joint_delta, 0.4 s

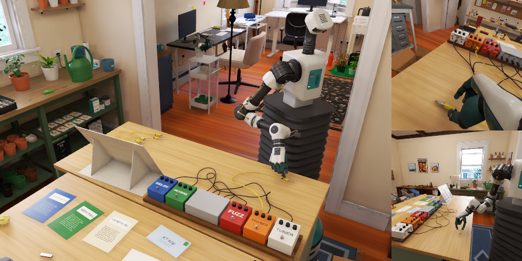R joints -34 20 131 -12 -63 79, 301 -322 44, 30 23 -93, 60 -80 0, 14, tips 15 27 124, 15 67 126, 7 44 74, -10 40 66, -22 39 59. Torso joints 430. Base. Camera 1373 -1317 1051, -80 37 -48, 42 91 0

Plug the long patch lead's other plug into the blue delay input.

R512468465487521483499t500500500i500500500m500500500r500500500l500500500 B500500500
